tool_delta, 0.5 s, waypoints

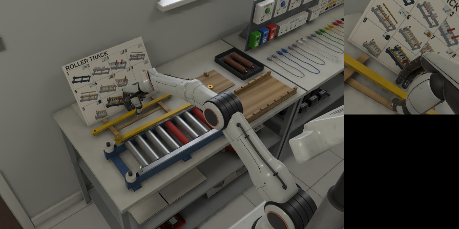R -183 1071 1129, 0 100 0, -61 0 79, 37, tips 22 37 176, 34 95 178, 9 96 178, -14 57 94, -31 55 84. Base. Camera 1106, 0 70 72, 100 0 0

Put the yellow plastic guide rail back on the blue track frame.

R500500502500500500478t500510499i499493500m500490499r500500500l501500500 B500500500
